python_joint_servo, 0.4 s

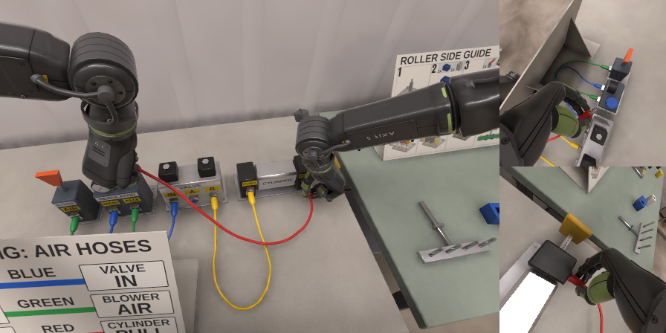R joints 99 29 -126 106 -98 76 -21, 427 -167 56, -5 30 -95, 12 -94 -31, 8, tips 12 34 124, 23 59 126, 6 55 126, -10 41 59, -21 40 54. L joints 126 41 -123 123 -75 87 46, 387 222 234, 52 -1 -86, 73 -51 45, 10, tips 15 -34 124, 23 -60 125, 5 -59 125, -10 -43 55, -22 -42 51. Torso joints 461. Base. Camera 94 -2 603, 61 -1 -79, -2 -100 0
right.servo_j([1.720, 0.514, -2.192, 1.844, -1.711, 1.327, -0.364])
right.gripper.move(0.008)
right.move_thumb(0.012, 0.034, 0.124)
right.move_index(0.023, 0.059, 0.126)
right.move_middle(0.006, 0.055, 0.126)
right.move_ring(-0.010, 0.041, 0.059)
right.move_little(-0.021, 0.040, 0.054)
left.servo_j([2.207, 0.712, -2.155, 2.152, -1.304, 1.512, 0.801])
left.gripper.move(0.010)
left.move_thumb(0.015, -0.034, 0.124)
left.move_index(0.023, -0.060, 0.125)
left.move_middle(0.005, -0.059, 0.125)
left.move_ring(-0.010, -0.043, 0.055)
left.move_little(-0.022, -0.042, 0.051)
torso.move(0.461)
base.move(0.000, 0.000, 0.000)

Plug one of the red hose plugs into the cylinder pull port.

right.servo_j([1.724, 0.529, -2.196, 1.884, -1.735, 1.325, -0.325])
right.gripper.move(0.027)
right.move_thumb(0.015, 0.027, 0.124)
right.move_index(0.024, 0.068, 0.126)
right.move_middle(0.006, 0.067, 0.125)
right.move_ring(-0.010, 0.040, 0.066)
right.move_little(-0.021, 0.039, 0.060)
left.servo_j([2.210, 0.714, -2.153, 2.159, -1.303, 1.513, 0.806])
left.gripper.move(0.000)
left.move_thumb(0.016, -0.062, 0.113)
left.move_index(0.021, -0.047, 0.120)
left.move_middle(0.005, -0.044, 0.118)
left.move_ring(-0.010, -0.044, 0.055)
base.move(0.000, 0.000, 0.001)
